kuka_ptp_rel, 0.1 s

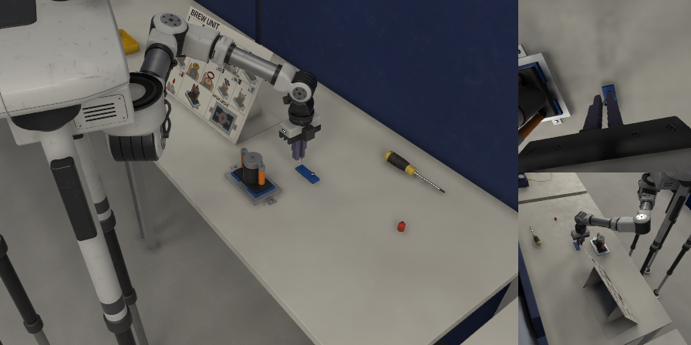R joints -73 98 106 110 88 72 -142, 679 162 60, 1 0 -100, 96 29 0, 10. Torso joints 673. Base. Camera 202 -870 988, 25 71 -66, 95 -33 0

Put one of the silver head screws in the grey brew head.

PTP_REL {A1 -2.47, A2 1.34, A3 -1.11, A4 2.83, A5 -0.85, A6 0.32, A7 -0.18}
GRIP(0.0)
